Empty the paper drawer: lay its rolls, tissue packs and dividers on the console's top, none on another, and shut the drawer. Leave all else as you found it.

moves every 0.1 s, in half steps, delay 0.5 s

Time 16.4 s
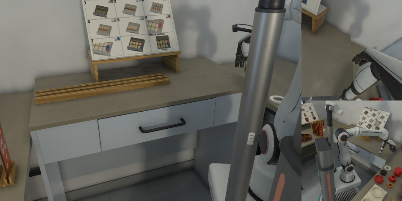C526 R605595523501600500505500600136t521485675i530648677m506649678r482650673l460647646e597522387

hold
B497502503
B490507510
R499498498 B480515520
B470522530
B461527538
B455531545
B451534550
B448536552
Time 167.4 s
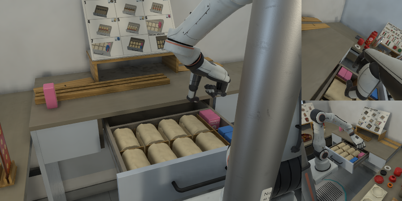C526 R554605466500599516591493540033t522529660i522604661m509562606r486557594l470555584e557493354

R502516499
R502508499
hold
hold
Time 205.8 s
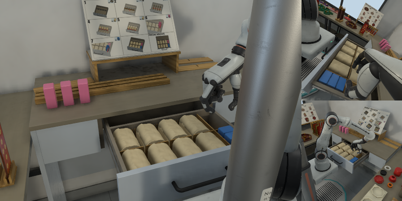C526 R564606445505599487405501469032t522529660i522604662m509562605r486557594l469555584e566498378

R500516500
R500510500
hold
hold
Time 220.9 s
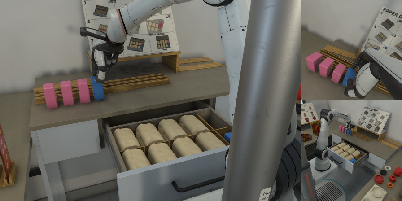C526 R448589483474597499465492593026t523534655i524600658m509564589r486561580l469559573e539499375

Rt499500501m500500507l502496505
Rt501500501r500501505l501499505
Rt502499501m500500503r500500503l500500503
Rt503501496i501498495r500499503l500500503
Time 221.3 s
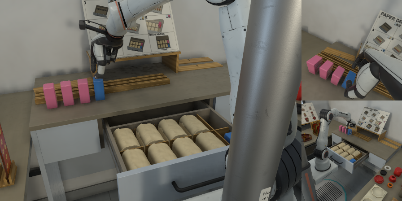C526 R448583484474597499465492593034t521528662i522606667m509562596r486560583l468559576e540499374

R509498494501498497500t501502499i500498500r500499501l500500501
R517498489500494496500t501501497i500499497r500500501l500500501
R533498480502486493500t500502500i500499499
R547498473504478490500t500504499i500496498m500500497r500500498l501501498
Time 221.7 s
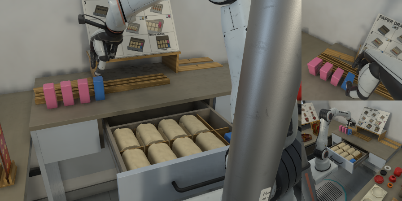C526 R448580483474597499465492593035t520528664i521606667m509561604r486558591l470555582e541498373

R561496465506474487500t500501500i500501500m500501500r500499500l501500500
R568498456505470485500t500498499i500501499m500500501r500500501
R570500455502470484500
R570500455502470482500
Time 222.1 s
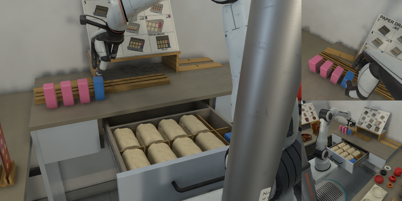C526 R450580482477597498462493592032t522529661i522604663m509562605r486557593l470555584e541498373

R572502459502468484500
R576504459501468487500
R582508463498468490500
R587514465495468493500
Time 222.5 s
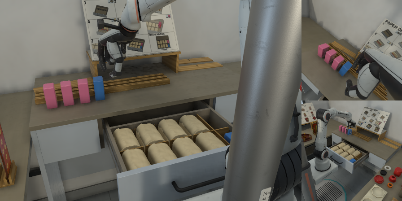C526 R464581474487599499443493582031t522530661i522603662m509562605r486557594l470555584e548495366

R594518467494466496500
R596520466492466497500
R597522468491468499500
R595522469491468499500
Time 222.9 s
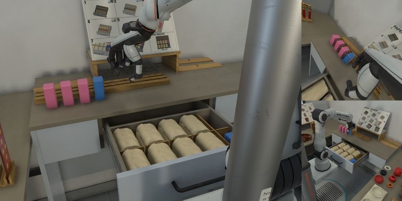C526 R480582465498600501425498566032t522529660i522603662m509562605r486557594l470555585e554493357

R597522468490466497500
R596522466492466497500
R594524467490468497500
R596524466490468497500
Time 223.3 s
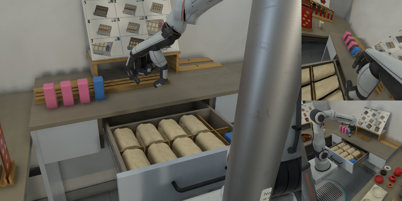C526 R500586457500600498411501545032t522529660i522604662m509562605r486557594l470555585e557493352

R594524471490466497500
R592522472490466496500
R594522471490466496500
R594522471491468495500
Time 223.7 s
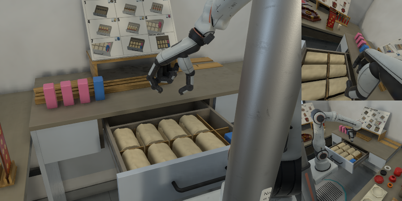C526 R521590450500600496402501521032t522529660i522604662m509562605r486557594l470555585e558493353

R592526472491470495500
R585530475490474497500
R577538482490478497500
R568546486492482497500
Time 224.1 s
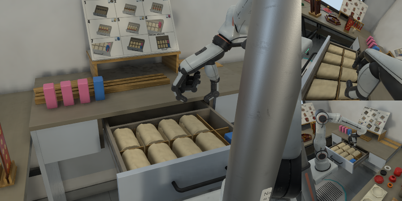C526 R542595443502600492400502496032t522529660i522604662m509562605r486557594l470555585e560493359

R554550489494488496500
R545550493496492495500
R531544496497494497500
R516538498
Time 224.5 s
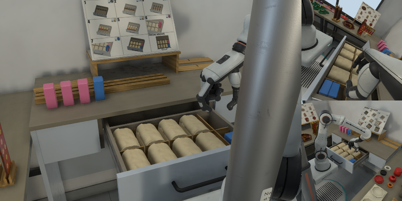C526 R561601437504599489403501475032t522529660i522604662m509562605r486557594l470555585e563495366

R506530498
R501524497
R500514500
R498508501
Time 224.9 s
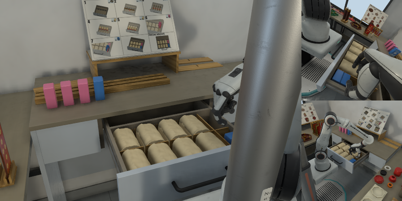C526 R572612435506599487406501467032t522529660i522604662m509562605r486557594l470555585e567497375

hold
R499500498
hold
hold
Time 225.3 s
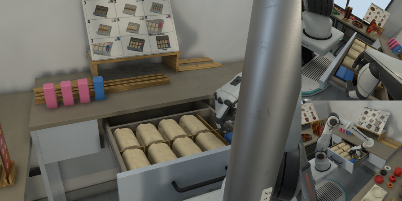C526 R573619435506599486406501466032t522529660i522604662m509562605r486557594l470555585e569499379

hold
hold
R497500499
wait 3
R500502500
R500506500501498497500
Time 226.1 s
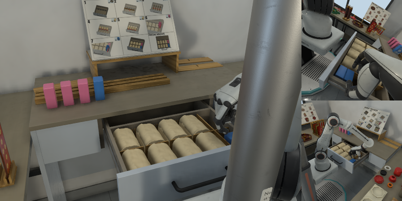C526 R573619435507599486406502466032t522529660i522604662m509562605r486557594l470555585e569499380

R502510499
R501510497501500497500
R501508497501500497500
R500506500
R500506500
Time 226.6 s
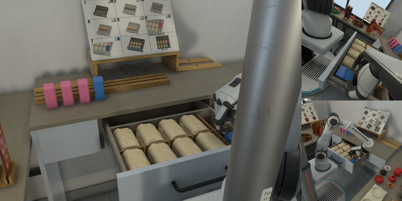C526 R573620435507599486406502466032t522529660i522604662m509562605r486557594l470555585e569499380

R499506498
R499504498
R500504500
R500506500
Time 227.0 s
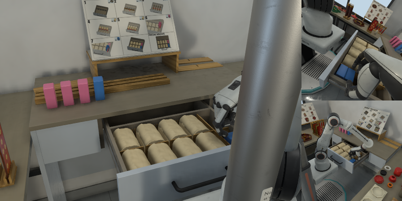C526 R573622435509599487406504465032t522529660i522604662m509562605r486557594l470555585e569499380

R500508500
R499498498
hold
hold
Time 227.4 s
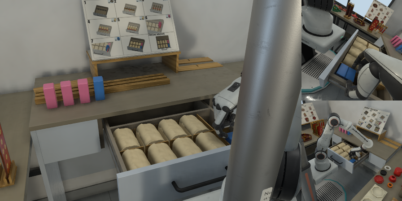C526 R573623435509599487406504465032t522529660i522604662m509562605r486557594l470555585e569500381

hold
hold
hold
R500502500t501502498
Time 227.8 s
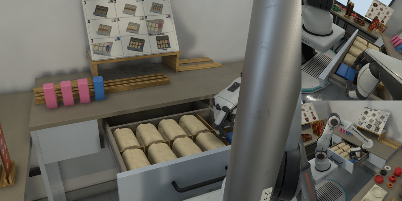C526 R573623435509599487406504465032t522529660i522604662m509562605r486557594l470555585e569500381

R500504500t500503499i500498499m500500499r500500499l500500499
R500506500t500506500i501495499m500500495r500500496l500500497
R500506500t500506500i501494498r500500496l501500496
R499506498m500500495r500500496l501501496
Rt500502499i500499499m500500496r500500496l501501496
Ri500500499m500500496r500500496l500501496
Rm500500496r500501496
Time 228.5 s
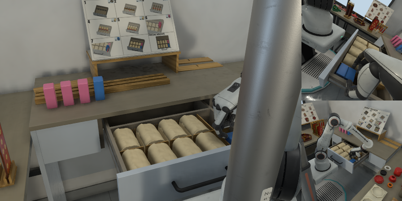C526 R573624435509599487406504465031t522530659i522603662m509562605r486557594l470555584e570500381

Rt500502499i500499499m500501497l499501498
Rr499502499
Ri500499499l500501500
hold
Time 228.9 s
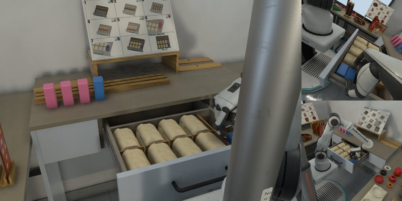C526 R573624436510599487406505465026t523533658i523599660m509562599r486557588l471556579e570500381

R499502498t500503499i500498499m500500499r500501498l501501499
Rm500501497r500501497l500501498
R499502498i500497499m500501497r500501497l500501497
Rt501504499i501496499m500501497r500501497
hold
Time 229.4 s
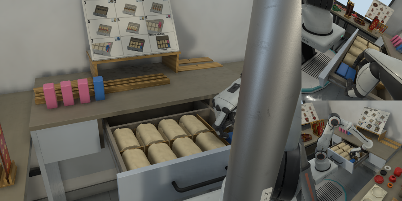C526 R573625435509599487406504465027t523533657i523600659m509563594r486559585l469558576e570500382

R501502497m500500498r500501498
Rt500504499l500500499
hold
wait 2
R499500498
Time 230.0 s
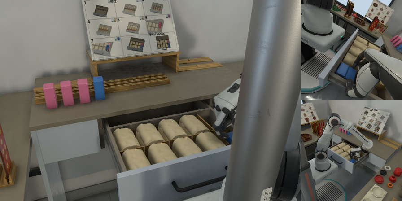C526 R573625435509599487406504465027t523533657i524600658m509564590r486561580l469559573e570500382

hold
R499498498
R501496497
R501494497
R499492496i500496498
R499486498
R499480498
R499478498500502500500
R500478500t501505498
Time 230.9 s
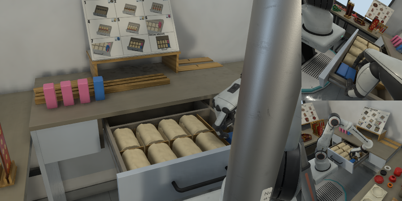C526 R573624435509599487406504465027t523533657i524599658m509564589r486561580l469559572e570500382

R500478500i500497499
R500478500
hold
hold
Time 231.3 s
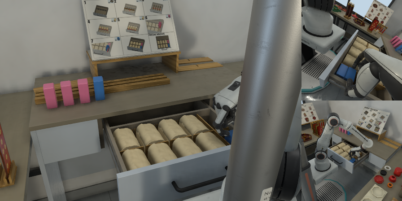C526 R573622435509599487406504465027t523533657i523599658m509564589r486561580l469559572e569499380

R499500498
hold
R499498498
R499496498
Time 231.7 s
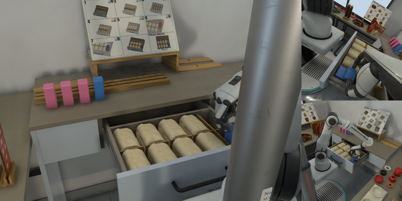C526 R573617435509599487406504466027t523534656i523600658m509564589r486561580l469559572e568498377

R499490498
R500482500
R500474500
R500468500
R500464500
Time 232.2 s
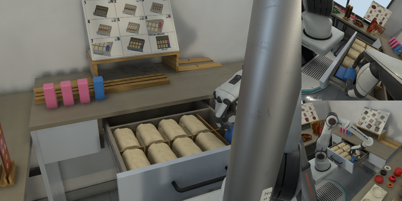C526 R573617435509599487406504466027t523534656i523600658m509564589r486561580l469559572e568498377

R498460501
R496456500500502500500
R491450499500506500500
R490448502498510501500
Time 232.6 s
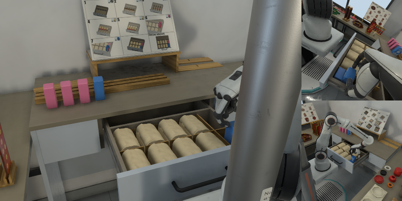C526 R573612435509599487406504466027t523534656i523600658m509564589r486561580l469559572e568497376

R486442503498512501500
R483440505498514501500
R476444510500516500500
R467452515500520500500
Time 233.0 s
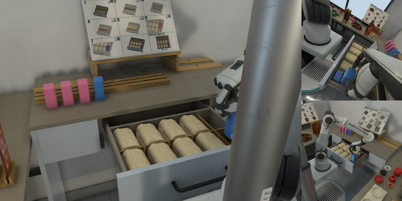C526 R572603435509599488406504467027t523534656i523600658m509564589r486561580l469559572e566496371

R451466524498524501500
R440480532498528501500
R428490541499532503500
R421494546501534502500
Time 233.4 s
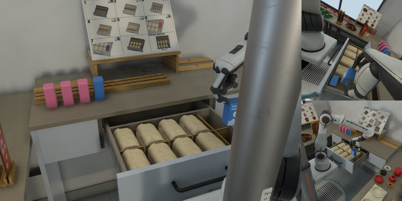C526 R569590436507599487403504476027t523534656i523600658m509564589r486561580l469559572e564495366

R418498548501534502500
R421498546501534504500
R420500547503536503500
R421500546503536503500
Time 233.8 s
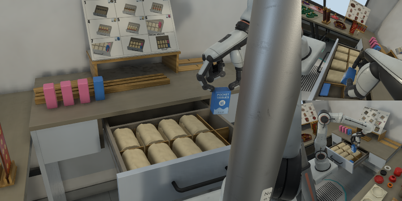C526 R557584442505599484400504495027t523534656i523600658m509564589r486561580l469559572e562494363

R421500546503536503500
R421500546503536503500
R418500548505536502500
R420500549505534502500
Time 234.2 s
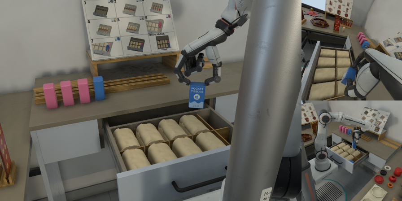C526 R539584453500598480402504521027t523534656i523600658m509564589r486561580l469559572e561494365

R420500547503536503500
R418500548503536503500
R417500546505536502500
R415500546503536503500
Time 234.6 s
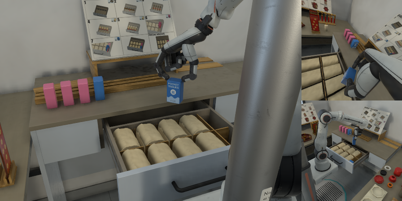C526 R521584463495598480411505546027t523534656i523600658m509564589r486561580l469559572e558494366

R419498545503536503500
R423498545505536502500
R424498541505534502500
R427502533503528501500
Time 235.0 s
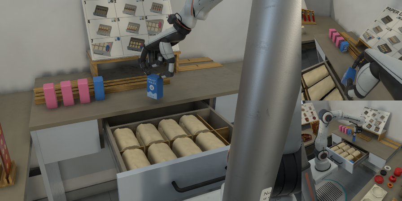C526 R503584474490598481426505568027t523534656i523600658m509564589r486561580l469559572e555495369

R436504523503522501500
R443506514503516501500
R449506503504512500500
R452508498504508500500
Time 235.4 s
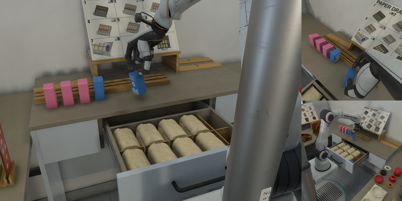C526 R485584485484598484447505585026t523534656i523599658m509564589r486561580l469559572e551497373

R458510497503506501500
R467510498503504501500
R480504497501504502500
R488500496
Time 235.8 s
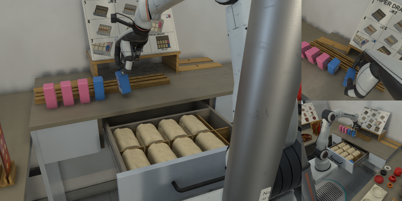C526 R471586489482597486461506592026t523534656i523599658m509564589r486561580l469559572e545499378

hold
hold
R502498499
hold
